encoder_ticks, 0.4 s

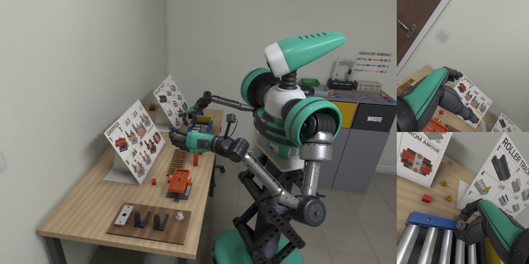R joints -35 30 45 124 29 -74 31, 282 -543 922, -2 0 -100, 72 -69 -1, 29, tips 16 25 124, 23 69 125, 6 69 124, -10 42 58, -22 41 52. L joints 16 31 -3 129 69 -50 68, 460 78 1226, 9 -99 -10, -100 -9 -2, 96, tips 15 12 123, 21 -106 124, 4 -106 125, -13 -107 122, -28 -104 102. Torso joints 333. Base. Camera 683 946 1686, -26 -85 -47, -96 28 3
1650,2392,2562,3461,2379,1206,2395,29,16,25,124,23,69,125,6,69,124,-10,42,58,-22,41,52,2230,2399,2016,3520,2829,1476,2824,96,15,12,123,21,-106,124,4,-106,125,-13,-107,122,-28,-104,102,333,0,0,2048

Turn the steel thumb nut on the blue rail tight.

1549,2514,2653,3283,2934,1318,1676,34,15,22,124,23,71,125,6,71,125,-10,40,63,-21,40,56,2230,2399,2016,3519,2828,1476,2825,96,15,12,123,21,-106,124,4,-106,125,-13,-107,122,-28,-104,102,333,0,0,2048
